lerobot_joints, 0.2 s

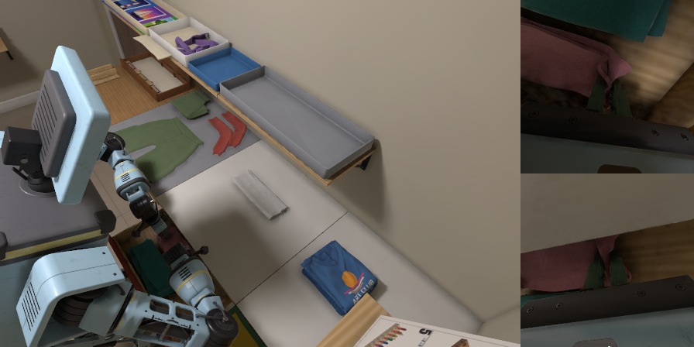R joints 77 45 -97 125 34 -71 -91, 338 -141 692, 19 14 -97, 1 -99 -14, 10. L joints 83 28 -104 119 36 -74 -79, 336 58 691, 19 -13 -97, 1 99 -13, 11. Torso joints 408. Base. Camera 201 -669 1831, 44 49 -75, 77 -64 3
{"right_j1.pos": 76.6, "right_j2.pos": 44.8, "right_j3.pos": -97.4, "right_j4.pos": 124.9, "right_j5.pos": 34.4, "right_j6.pos": -70.8, "right_j7.pos": -90.6, "right_grip.pos": 10, "left_j1.pos": 83.0, "left_j2.pos": 28.4, "left_j3.pos": -104.3, "left_j4.pos": 118.8, "left_j5.pos": 36.5, "left_j6.pos": -74.5, "left_j7.pos": -79.3, "left_grip.pos": 10, "t1.pos": 408.4, "forward.pos": 0.0, "left.pos": 0.0, "turn_left.pos": 0.0}

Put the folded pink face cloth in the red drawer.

{"right_j1.pos": 76.6, "right_j2.pos": 44.9, "right_j3.pos": -97.5, "right_j4.pos": 124.9, "right_j5.pos": 34.3, "right_j6.pos": -70.6, "right_j7.pos": -90.7, "right_grip.pos": 22, "left_j1.pos": 82.9, "left_j2.pos": 28.7, "left_j3.pos": -104.2, "left_j4.pos": 118.6, "left_j5.pos": 36.4, "left_j6.pos": -74.1, "left_j7.pos": -79.3, "left_grip.pos": 23, "t1.pos": 408.3, "forward.pos": 0.1, "left.pos": -0.1, "turn_left.pos": 0.0}
